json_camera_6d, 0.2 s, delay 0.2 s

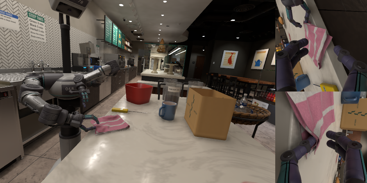R -182 144 547, 82 35 45, 42 -91 -6, 14, tips 0 -13 96, 8 12 96, -8 12 96. L -280 65 674, 41 73 -54, -37 68 64, 35, tips 0 23 96, 8 -23 97, -8 -23 97. Camera 1176, 8 -97 -22
{"right": {"position": [-0.182, 0.144, 0.547], "rotation": [-0.392, -0.235, 0.890, 0.415, -0.908, -0.056], "gripper": 0.014, "thumb": [0.000, -0.013, 0.096], "index": [0.008, 0.012, 0.096], "middle": [-0.008, 0.012, 0.096]}, "left": {"position": [-0.280, 0.065, 0.674], "rotation": [-0.835, 0.060, -0.547, -0.369, 0.676, 0.638], "gripper": 0.035, "thumb": [0.000, 0.023, 0.096], "index": [0.008, -0.023, 0.097], "middle": [-0.008, -0.023, 0.097]}}

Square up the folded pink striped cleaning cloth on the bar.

{"right": {"position": [-0.206, 0.141, 0.531], "rotation": [-0.392, -0.234, 0.890, 0.415, -0.908, -0.056], "gripper": 0.022, "thumb": [0.000, -0.016, 0.096], "index": [0.008, 0.015, 0.096], "middle": [-0.008, 0.016, 0.096]}, "left": {"position": [-0.279, 0.066, 0.674], "rotation": [-0.835, 0.060, -0.547, -0.369, 0.676, 0.638], "gripper": 0.036, "thumb": [0.000, 0.024, 0.096], "index": [0.008, -0.023, 0.097], "middle": [-0.008, -0.023, 0.097]}}
